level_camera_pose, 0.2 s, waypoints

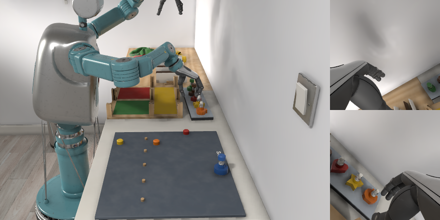R 108 533 1370, 3 100 0, 100 -3 7, 41, tips 15 19 124, 21 75 125, 4 75 125. L 24 238 1756, 0 100 0, -97 0 -25, 96, tips 15 12 123, 21 -106 124, 4 -106 125. Base. Camera 652, 0 41 91, 100 0 0
R527633593503600500600497507041t500500500i500500500m500500500 L506560689500600500403500475096t500500500i500500500m500500500 B500500500

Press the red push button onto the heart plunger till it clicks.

R525633580503600500600497506041
